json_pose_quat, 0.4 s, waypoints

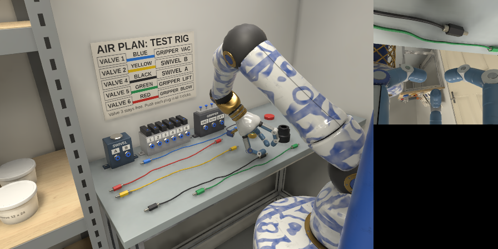R 417 -73 68, -46 -50 -73, 17 -86 48, 30, tips 0 -24 133, 20 12 133, -20 12 133. Base. Camera -224 462 532, 85 -32 -41, -37 -93 -5
{"arm": {"position": [0.417, -0.073, 0.068], "rotation": [0.265, 0.930, 0.021, -0.254], "gripper": 0.030, "thumb": [0.000, -0.024, 0.133], "index": [0.020, 0.012, 0.133], "middle": [-0.020, 0.012, 0.133]}, "base": [0.000, 0.000, 0.000]}

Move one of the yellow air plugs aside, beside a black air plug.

{"arm": {"position": [0.454, -0.035, 0.081], "rotation": [0.334, 0.920, -0.189, -0.079], "gripper": 0.031, "thumb": [0.000, -0.024, 0.132], "index": [0.021, 0.012, 0.133], "middle": [-0.021, 0.012, 0.133]}}
